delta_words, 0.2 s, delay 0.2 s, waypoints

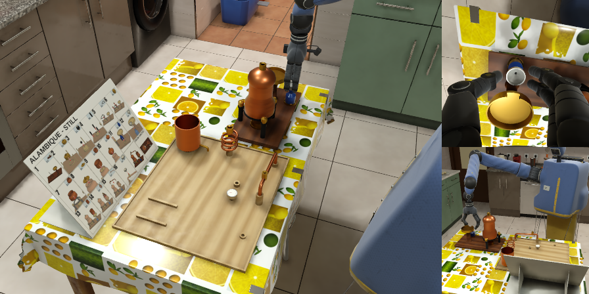R 281 929 1397, 0 100 0, -27 0 -96, 51, tips 0 -37 177, 15 35 178, -15 36 178. Base. Camera 1046, 0 67 74, 100 0 0

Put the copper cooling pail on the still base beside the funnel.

R right 8 up 31 near 3 open 1t500500500i500500500m500500500 B501500500
